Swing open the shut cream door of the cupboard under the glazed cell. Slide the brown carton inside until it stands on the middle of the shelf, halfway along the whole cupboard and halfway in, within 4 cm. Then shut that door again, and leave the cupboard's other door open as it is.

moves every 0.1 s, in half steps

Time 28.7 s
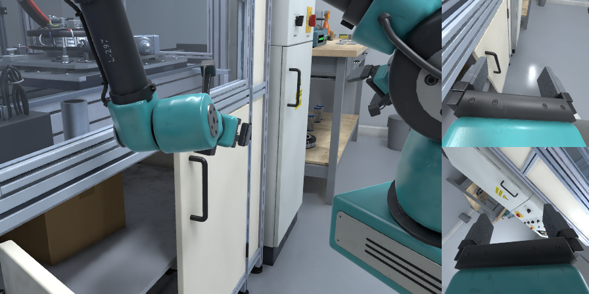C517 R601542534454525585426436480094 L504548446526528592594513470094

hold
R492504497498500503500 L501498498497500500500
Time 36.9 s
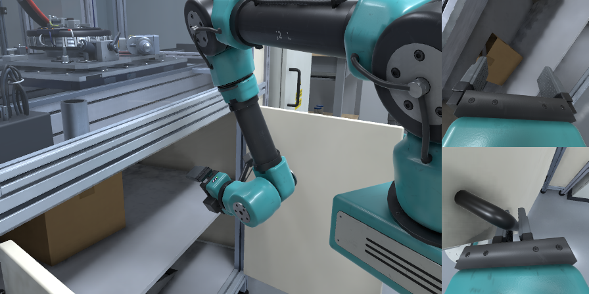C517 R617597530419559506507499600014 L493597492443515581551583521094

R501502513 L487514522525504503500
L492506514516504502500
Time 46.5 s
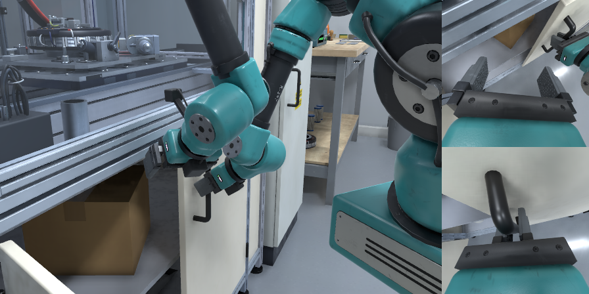C517 R490597489429559539548500588014 L480565439457564564587511548094

R486500502
hold
hold
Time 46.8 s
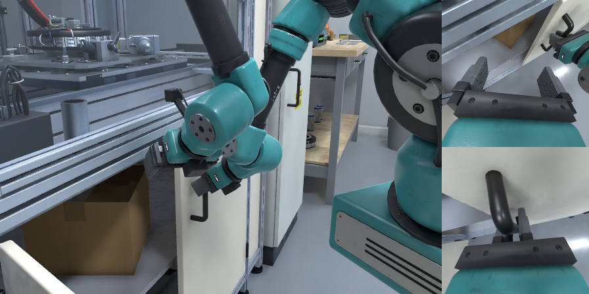C517 R489597489429559539548500588014 L480565439457564564587511548094

R501500498500500500517
hold
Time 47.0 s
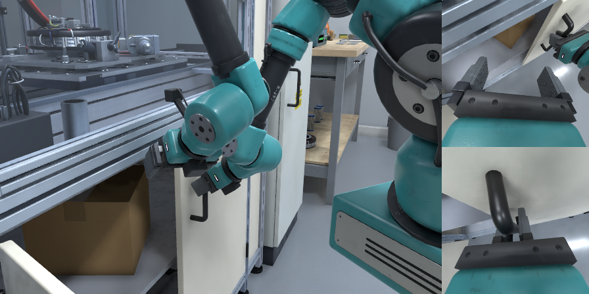C517 R489597489430559539548500588016 L480565439457564564587511548094

hold
hold
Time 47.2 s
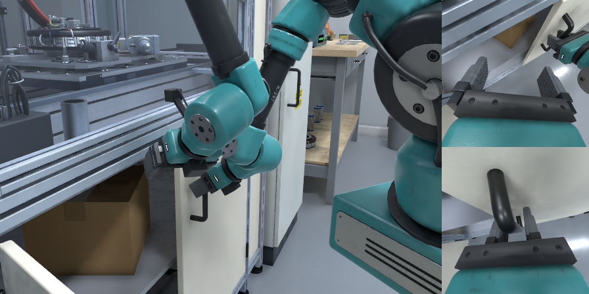C517 R489597489429559539548500588031 L480565439457564564587511548094

R503498500500500500511
R517496497
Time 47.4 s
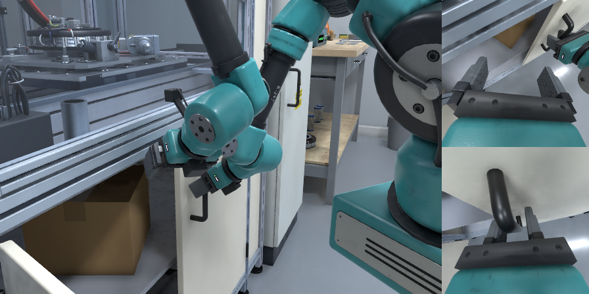C517 R490597489430559539548500588040 L480565439457564564587511548094

R536494494500502500525
R561490487498506499500
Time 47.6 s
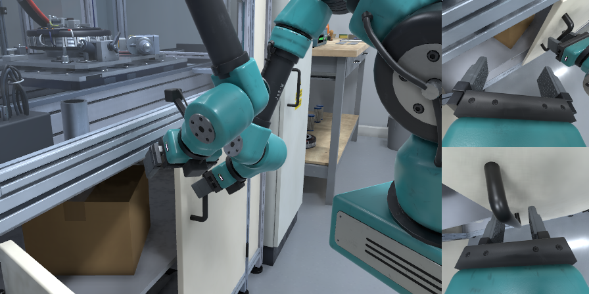C517 R493596488430559539549500587051 L480565439457564564587511548094

R577486481500508497536
R583484480500508497500
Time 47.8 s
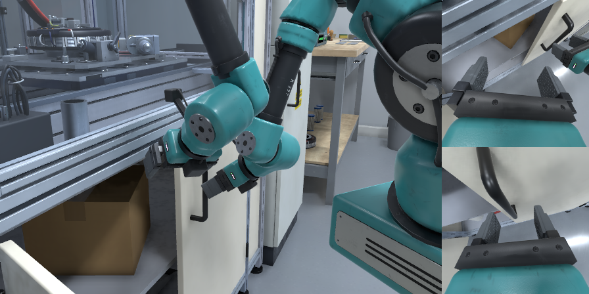C517 R502595486431560541551500586069 L480565439457564564587511548094

R577486481497508498525
R556490486498506499500
